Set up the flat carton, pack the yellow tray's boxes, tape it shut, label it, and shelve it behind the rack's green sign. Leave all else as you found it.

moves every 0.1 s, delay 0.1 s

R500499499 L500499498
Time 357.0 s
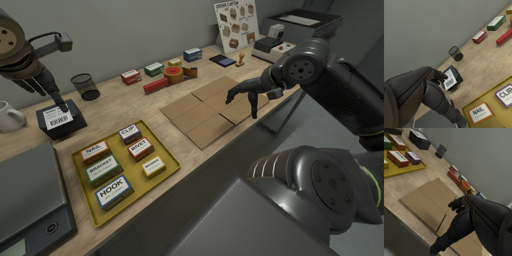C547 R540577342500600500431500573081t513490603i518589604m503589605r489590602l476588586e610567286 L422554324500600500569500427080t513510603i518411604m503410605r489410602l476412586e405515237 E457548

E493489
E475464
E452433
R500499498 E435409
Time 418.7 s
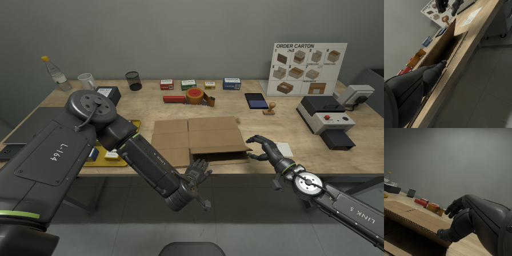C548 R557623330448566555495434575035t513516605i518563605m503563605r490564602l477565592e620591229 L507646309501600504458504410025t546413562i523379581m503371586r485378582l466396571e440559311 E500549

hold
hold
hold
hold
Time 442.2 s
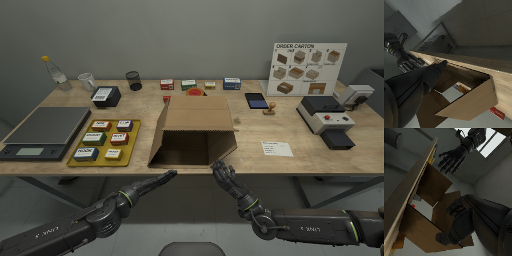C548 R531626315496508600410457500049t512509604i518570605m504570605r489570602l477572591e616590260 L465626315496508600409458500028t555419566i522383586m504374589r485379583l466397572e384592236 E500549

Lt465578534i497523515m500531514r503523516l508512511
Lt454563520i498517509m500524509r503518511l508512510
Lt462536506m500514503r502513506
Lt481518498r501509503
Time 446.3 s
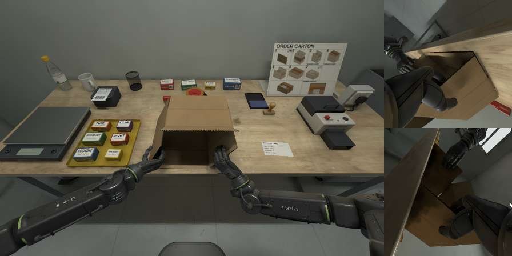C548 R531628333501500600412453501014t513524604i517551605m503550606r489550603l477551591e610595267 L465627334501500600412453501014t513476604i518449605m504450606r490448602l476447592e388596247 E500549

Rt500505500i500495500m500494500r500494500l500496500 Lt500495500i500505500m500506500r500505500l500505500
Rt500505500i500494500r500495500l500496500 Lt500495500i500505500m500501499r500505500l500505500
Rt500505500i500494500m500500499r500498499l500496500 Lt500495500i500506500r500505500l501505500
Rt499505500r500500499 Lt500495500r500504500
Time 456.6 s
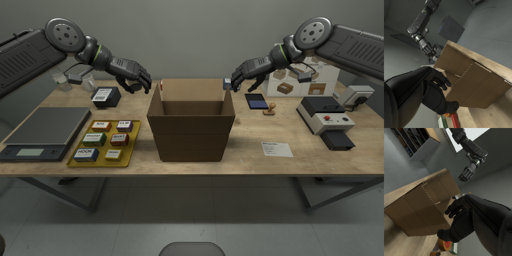C548 R544571356490595528401490497035t512516604i517564605m503563605r490564602l477565591e611535285 L459571353509595528400509502035t513484604i517437605m503437605r489436602l477435591e391546284 E500549

R500503505497500499500t500505500i500496500m500495500r499495500l500494500 L501503508497500501500t500495500i500504500m500504500r500505500l500506500
R500507509494500498500 L501508514494500502500m500504500r500505500l500506500
R500510510492501497500t500504500i500496500m500495500r500495500l500495500 L501512517492499503500t500496500i500504500m500504500r500505500l500506500
R499513509491501497500t500504500i500496500m500495500r500495500l500495500 L501514515491499503500t500497500i500504500m500504500r500505500l500505500
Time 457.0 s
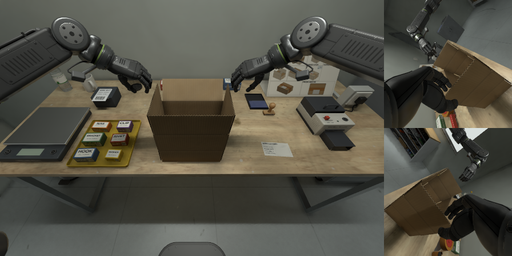C548 R544573359492597523400492498026t513520604i517560605m503558605r489559602l477559591e608536288 L459573357508597523400508502026t513480604i517441605m503441605r489441602l477441591e394546288 E500549

R498514506492501497500m500495500r500495500l500495500 L501515510492499503500t500497500m500504500r500506500l500505500
R496516503t500504500i500496500m500495500r500495500l500495500 L503515504t499497500i500504500m500504500r500506500l500504500
R495517500t500504500i500496500m500495500r500495500l500495500 L505516501t499497500m500504500r500506500l500504500
R494516499499500499500t500504500m500495500r500495500l500496500 L505515499t500497500i500503500m500504500r500506500l500504500
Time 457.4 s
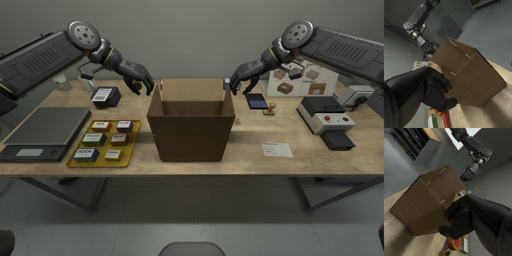C548 R543579361494599516400495499016t513524604i517555605m503552605r489553602l477553591e605537291 L460578360505599516400505501018t512476604i517445605m503446605r489448602l477447591e398547292 E500549

R495513498t500504500i500496500m500495500r500495500l500496500e496503505 L505512499t500496500i500503500m500504500r500506500l500504500
R497509499t500504500i500496500m500495500r500495500l500496500 L504508499t500496500i500503500m500504500r501506500l500504500
Rt500504500m500496500r500495500l500496500 Lt500496500i500503500m500504500r501506500l500504500
Rt500504500i500496500m500496500r500495500l500496500 Lt500496500i500504500m500504500l500504500
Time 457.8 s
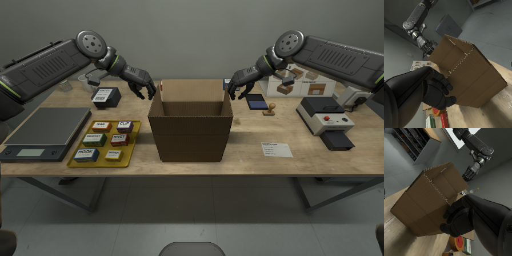C548 R542583361495599515400495499006t513529604i517550605m503545605r489547602l477548592e604539292 L461583360505599516400505500009t513472604i517448605m503451605r490456603l477451591e398549292 E500549

Rt500504500i500496500m500496500r500495500l500496500 Lt500496500m500504500l500504500
Rt500505500i500496500 Lt500496500i500504500m500504500l500504500
Rt500505500i500496500l500498500 Lt500496500i500504500m500504500
Rt500504500i500496500 Lt500496500i500504500m500503500l500501500
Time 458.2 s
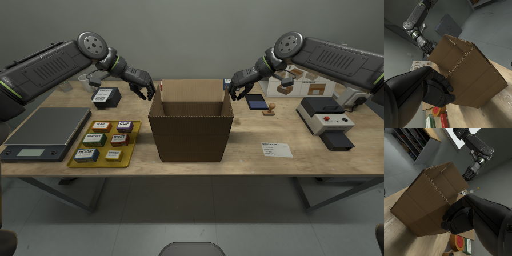C548 R542583361495599515400495499000t513534605i517546605m503542605r489542602l477545592e604539292 L461583360505599516400505501001t513468604i517453605m503456605r490458602l477456592e398549292 E500549

R499499498t500503500i500496500 Lt500496500i500504500
R496499498t500508497i500496498m500498499 L504500499t500496500i500504500
R491500498t502519492i500491496m500495498 L510500498t501493498i500503499m501502500
R485501498t504529485i499486493m501492496 L516501498t502482492i499509496m501505498
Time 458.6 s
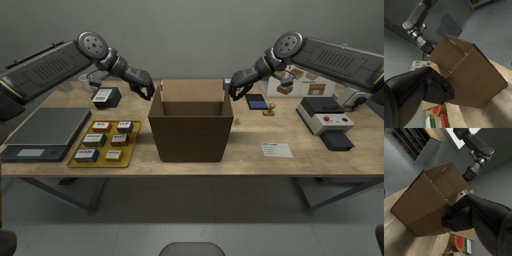C548 R541583361495599516400495499000t513537604i518544605m503541605r489542602l477544592e604538293 L462583360505599516400505500000t513465605i517456606m503458605r490458602l477456592e399549293 E500549

R480501498t504530482i499484492m501492495 L520501497t504472485i499515493m501508496
R477502499t504527483m501493496 L522502497t504470483i499517492m500508496
R476502499t504525484e486498510 L524503498t504472484m500507496
R476504500i498482491 L524505499t504475484e513499510
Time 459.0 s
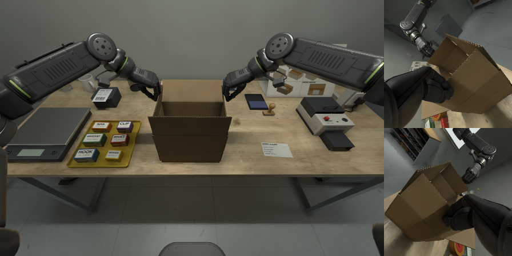C548 R534584361495599515400495499000t515542603i517547606m506539604r489542602l477544592e601538295 L469583360505599516400505500000t512458602i517455606m503463603r490458602l477456592e401549295 E500549

R476505500i499481491 L524507499t504482490i499515493m501502498
R476508499m498495497 L524507499500500500500
R477510498 L523508499t504481489i498514493m501503498
R478513497m499495497 L523510499i496507496m501503499r500504500l500504500
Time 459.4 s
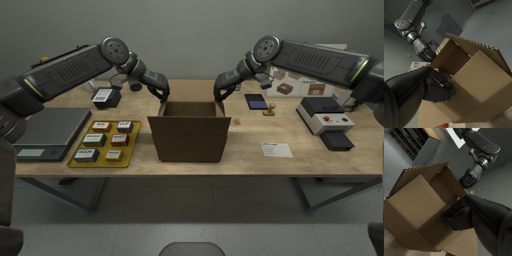C548 R527586361495599515400495499000t512543602i518544605m503538604r489542602l477544592e597538298 L477586360505599516400505501000t512452600i519463602m503464602r490458602l477456592e405550298 E500549

R480514498 L522513499t503490495i497504498m501502500
R482517498 L520516499t503496498i500502499m501500501
R485518498 L518518499t503501501i501499501m500496503
R487520498 L514520499t502504502i501497502m499495504
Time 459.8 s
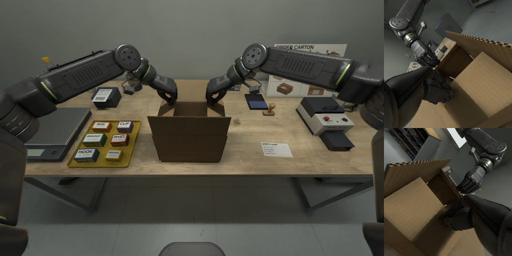C548 R521591361495599516400495499000t512543602i518543604m504539604r489542602l477544592e593540300 L483591360505599516400505501000t511453600i517463602m504467601r490462602l477460592e409552300 E500549

R489521498e491508506 L511521499t502503502m499494504r500496500l500497500
R491523499 L508523498t502502501i500498501l500496500e506510503
R492523499 L507524498
R494520499 L505522499t502501501i500499501
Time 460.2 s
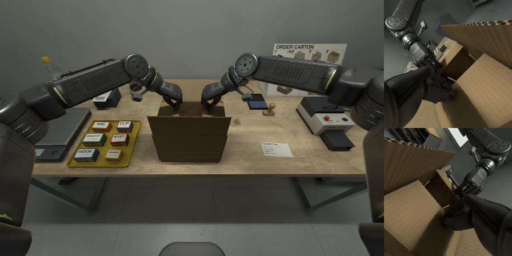C548 R517598361495599515400495499000t512543602i518543605m504539604r489542602l477544592e591542302 L486597360505599516400505500000t511453600i517464602m504467601r490458602l477457591e411554301 E500549

R496517500 L503519499t503498500i500499501m500495503
L501511500t503497499i499500500
R500505499t504523485 L500506499t502500500i500499500
Lt502499499i499500500
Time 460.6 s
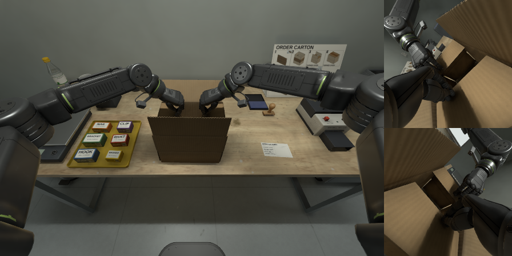C548 R516602361495599515400495499000t513543602i518544605m504539604r489542602l477544592e590544303 L487602360505599516400505501000t511452600i517463602m504466601r490458602l477456592e411557301 E500549

Lt503495497i500502499m500496502
Lt503493496i499503499m500497502
Ri498484492 Lt503492496i499503499
R501504499 L499503499500500501500t503491496i499504499
R501508499500500498500 L498507499500500502500t504490495i500504498
R501513499500501497500 L498512500500499503500t504489494i500505498m500498502
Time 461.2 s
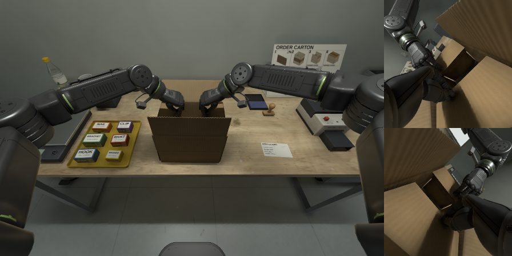C548 R516603361495599516400495499000t513543602i518544605m504539604r489542602l477544592e590545303 L487603360505599516400505501000t511452600i517463603m504467600r490458602l477456592e411557301 E500549

R502516499500501496500 L497516500500499504500m500498502
R501514499500501496500 L498514499500499504500t504489493i499506497
R501509499t504523486 L499509499t503488493
Lt503488493m500499501
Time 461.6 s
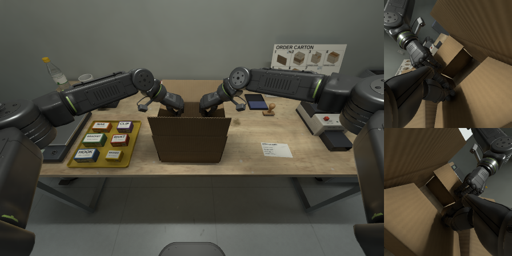C548 R517607361499599515400499500000t513543602i518544605m504539604r489542602l477544592e589545303 L486607360501599515400501500000t513451599i519463603m504465601r490458602l477456592e412558302 E500549

Lt503487492i497506497m500501500
Lt503487492i496506497
Lm500502499
Lt502490493i496505497m500501499
Lt502492495
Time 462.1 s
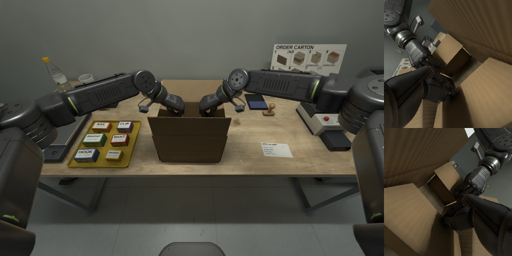C548 R517608361500599515400500500000t513544602i518544605m504539604r489542602l477544592e589546304 L486608360500599515400500499000t513448598i519463603m504464602r490458602l477456592e412558302 E500549

R500502499 L498502499i497506497
R502506499 L497506500t505488492i500511495m500501500
R503510500 L495510500i500510495m500501500
R505512500 L494512500t505491494i500509495m500500501
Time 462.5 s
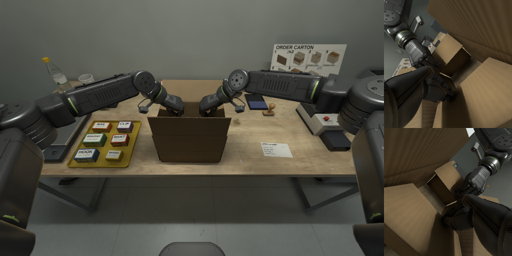C548 R517609361500599515400500500000t513544602i518545605m504539604r489542602l477544592e589546304 L486609360500599516400500500000t510447597i517463603m504465601r490458602l477456592e412559302 E500549

R505511500 L495510499t505494497i500506497m500499501e500503500
Rt503519489i498485494r500496500l500496500 L497507499t505492495i499507496m501502500r500504500l500504500
R502504499t502514493i498488495m500496499 Lt504497498i499504498m500501500
Rt502508496i499491496m500497499 Lt502502501i499502499m500499501
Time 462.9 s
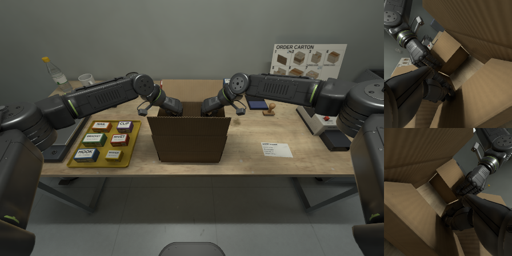C548 R519612361500599515400500500000t513543602i518546606m504539604r489539602l477542592e590548303 L485611360500599516400500500000t513447597i518463603m504465602r490460603l477459592e412559301 E500549

Rt501503498i499493497m499499500 Lt501507504i499499501m499498502
Rt501501500i500494498 Lt502509504i500498501m500496502
Lt502509505
Rt501502499
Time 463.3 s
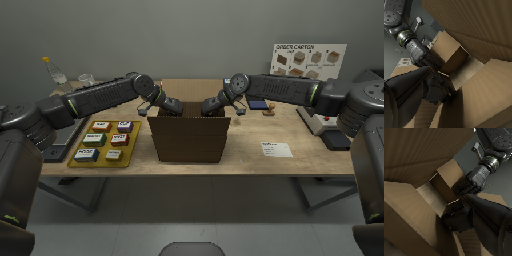C548 R519612361500599515400500500000t513542603i519546606m503538604r489538602l477540592e590548303 L485612360500599516400500500000t512448598i518461604m504465602r490462602l477460592e412559301 E500549

Rm500500501
hold
Li499500500
hold
R500500499
hold
hold
hold
hold
hold
hold
hold
Lt502508504
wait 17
R503504499500500497500 L497504499500500503500
R505508499500501494500 L494508499500499506500
R505508499 L494508499
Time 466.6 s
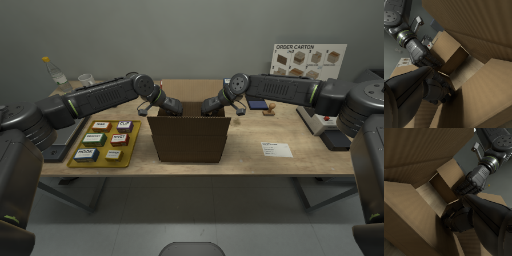C548 R519612361501599515400501500000t513541603i519546606m503538604r489538602l477540592e589548304 L484612360498599516400499500000t512448598i518460604m504465602r490462602l477460592e412559301 E500549

hold
hold
R500501499501500499500 L500500499500500501500
Re496498502
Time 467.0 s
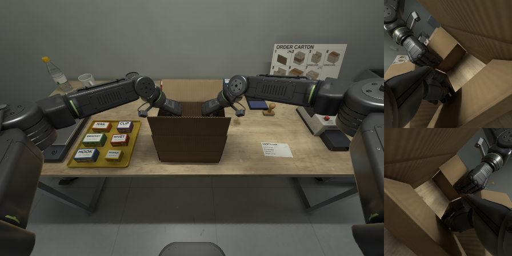C548 R520614361505599515400505501000t513541603i519546606m503538604r489538602l477540592e589547304 L483614360495599516400495499000t512448598i518460604m504465602r490462602l477460592e412559301 E500549

R500500499 L500500499
hold
hold
hold
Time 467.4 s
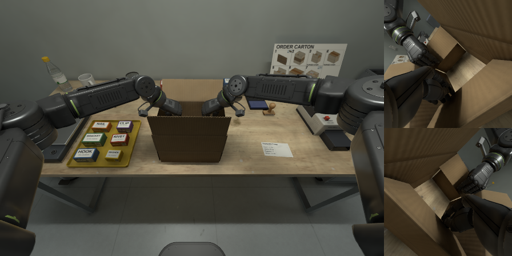C548 R520614361506599516400506501000t513541603i519546606m503538604r489538602l477540592e588546304 L483613360494599515400494499000t512448598i518460604m504465602r490462602l477460592e412558302 E500549

hold
R497495499500500502500 L504494499500500498500
R493489499500499504500 L507488499500501496500
R491481499500499506500 L510480499500501494500
R492475499500499507500 L511474498500501492500
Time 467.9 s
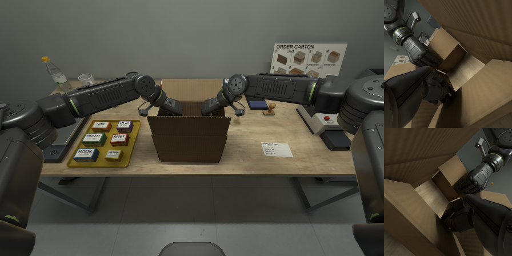C548 R519612361503599516400503500000t513541603i519546606m503538605r489538602l477540592e589546304 L484611360496599515400497499000t512448598i518460604m504465602r490462602l477460592e412558302 E500549

R495470499500499506500 L508469497e499490500
R498466499 L504466497t501511505i500499501m500494503r500496500l499498500
R501465498t501504499m500501500r500504500l500504500 L499464498t501510504i500499500m500495503l500496500
R504466498t501505498i499494497m500501499 L495465499
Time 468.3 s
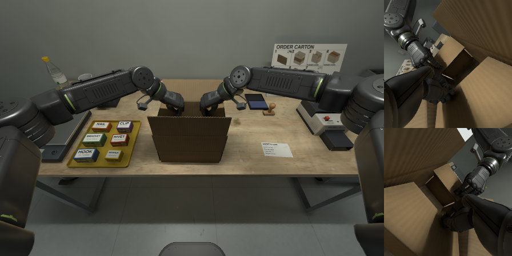C548 R517603361497599516400497499000t513541603i519546606m503538604r489538602l477540592e590543302 L487602360503599515400503500000t512448598i518460605m504465602r490460602l477459591e411555301 E500549

R508467498t501506498i499493497e504485495 L490466500i499501500l500498500
R512469498t501507497i499492497m501500499e503490497 L486469500t502505503i499502499m500496502e494487497
R513474498t502508497e506489494 L485474499t502504502i499503499
R512480497t502509497i498491497m501499500 L487481499i499503498
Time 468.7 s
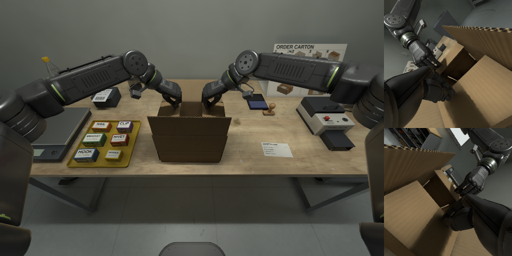C548 R520591361497599516400497499000t513542602i519546606m503539604r489542602l477544592e593538300 L484590360503599515400503500000t512448598i518460604m504465602r490458602l477456591e409549300 E500549

R508488498t501510496i498490496m500498499 L492489499t502504502
R504494498t501511495 Lt502501501i499504498m500497502
Rt501509495m500498499 L499498499t502499500i499505498
Rt502510495 Lm500498501
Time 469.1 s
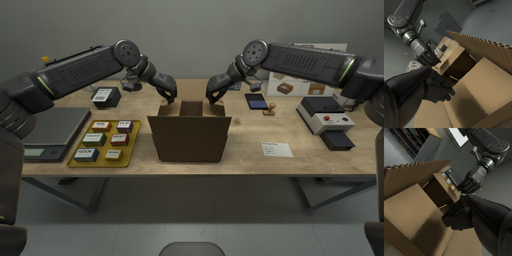C548 R522587361497599516400497499000t512543602i518546606m503540604r489542602l477544592e594537300 L481587360503599515400503500000t512448598i518462603m504465602r490458602l477456591e408548300 E500549

Rt502512494i498488495m500497499 Lt502500500i499504498m500497501
Rt503515492i498487494m500496498 Lt502501501
Rt503516492i498486494 Lt502500500m500498502
Rt503517491 Lt503496498i499506497m500499501
Ri500485494m501496498 Lt503497498
Li499505498m500498501
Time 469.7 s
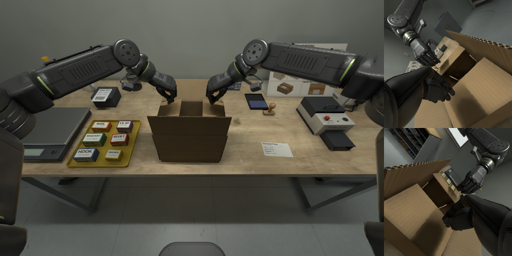C548 R522587360497599516400497499000t511543602i515547606m503539604r489542602l477544592e594537299 L481587360503599515400503500000t512447598i518462603m504465602r490458602l477456591e408548299 E500549

Rt504517490i500484493 Lt503496498i499506498m500499501
Rt503515492i497488495 Lt503494496i499508496m500499500
Rt503516491i497488494 Li499508496
Rt504518489i498487493m501495497 Lt503496498i499507497m500499501
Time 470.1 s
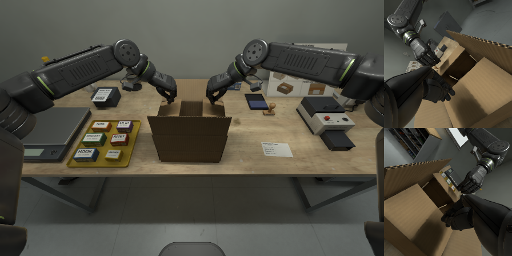C548 R522587360497599516400497499000t512545601i519543605m503540604r489542602l477544592e594537299 L481587360503599515400503500000t511447597i517463603m504465601r490458602l477456591e408548299 E500549

Rt504517490 Lt505489493i499510495m500501500
Rt504518488i496488494m501494496
Rt504518488i498487494 Lt504495497i499507496m500499501
Lt503497498i499505497
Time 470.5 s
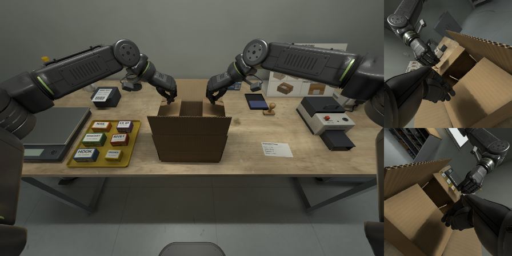C548 R522587360497599516400497499000t513548600i518541604m505540604r489542602l477544592e594537299 L481587360503599515400503500000t511446597i517463603m504465601r490458602l477456591e408548299 E500549

hold
Rm499497499 Lt505492496i500507497m500499501
Ri498487493 Lt504491494i499508496m501500500
Lt504493495i499507496m500499500
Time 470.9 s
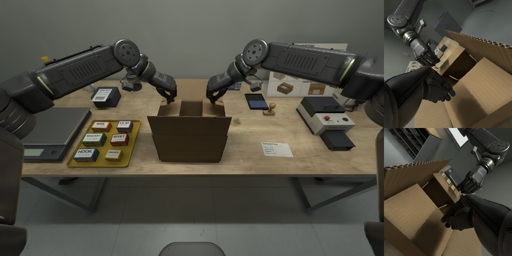C548 R522587360497599516400497499000t511549599i518540604m504537602r489542602l477544592e594537299 L481587360503599515400503500000t512446597i518463603m504465602r490458602l477456591e408548299 E500549

Lt502497498i498505497m500499500
Rt505515490m501497499 Lt503490494i498509495m500500501
Ri498490495 Lt505490493i500509495m500499501
R502500498t504505497i498495498m500501501r500505501l498504501 L498500497t504497498i500503499m499494503r499495501l498495501
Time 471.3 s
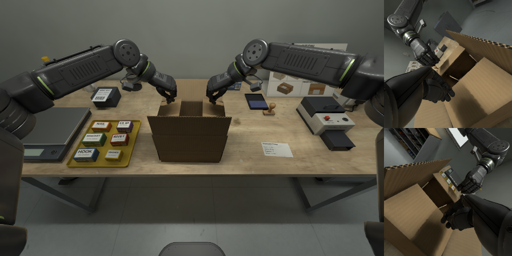C548 R522587360497599516400497499000t512553597i518538603m503537602r489542602l477544592e594537299 L481587360503599515400503500000t512445596i517464602m504466601r490458602l477456591e408548299 E500549

R503500496499500500500t501479508i500515504m499521505r499519503l496516502 L496501496t500523509i500482505m499474507r498478503l496481503
R505501494498500499500t498453509i500539504m499538505r499535502l498533499 L492502494499500501500t500549510i503459505m499454506r499466502l498465498
R507503493497500498500t498445508i501540503m498545504r499536499l500534496 L489502493497500502500t500558509i501455502m497451505r500466499l501466495
R509505494497501498500i501535501m500536502r501525498 L486503494497500502500t497557509i502459502m499455506r502478498l502479495
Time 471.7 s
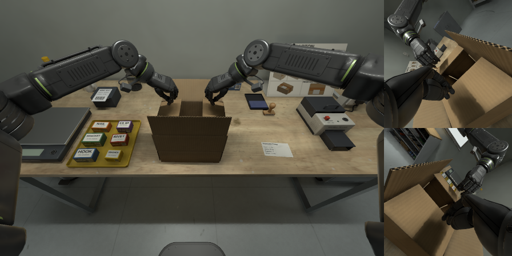C548 R524588359498599514400498499033t510522607i518568608m502567608r488572605l474573592e595537299 L479588359502599514400502500014t511466604i519441608m502438606r488428605l474426592e407548298 E500549

R510507496498501498500t503471498i499517497m502515498r502513497l502511496 L486505495497500502500t502541500i498474497m501479499r501489498l502491497
R511508497t503488498m502508498l501505498 L487507497m502492499r501493498l501496498
R512510498499500499500m501505499 L488509498
R511509498 L490509499
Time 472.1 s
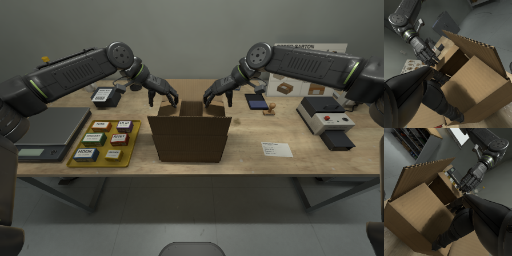C548 R527591358500599512400500500077t512494605i517585606m504584605r490585602l476584588e597538298 L474590358500599512400500500076t513506604i517418606m503415605r490415602l477417588e405549297 E500549

R509508499 L492508499t500501500r500499500
R506505499 L495506499
hold
hold
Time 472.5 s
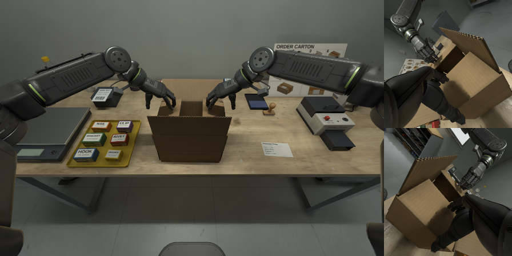C548 R530593358500599512400500500079t512494604i517585605m503585605r490585602l476585587e598539298 L472592358500599512400500500078t513507604i517418606m504415605r490414602l477417588e404551296 E500549

hold
R500500499 L501500499
R500504499 L501504499
R499508499 L502508500
R499513498e497504503 L502514500
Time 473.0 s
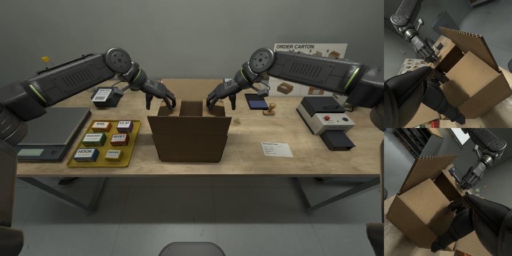C548 R530594359500599512400500500079t512494604i517585605m503585605r490585602l476585587e598540298 L472594358500599512400500500078t513507604i517418606m504415605r490414602l477417588e404551297 E500549

R499516498 L501518500
R500518498 L500520498
R500520499 L498521497
R501521499 L498521497i501496498
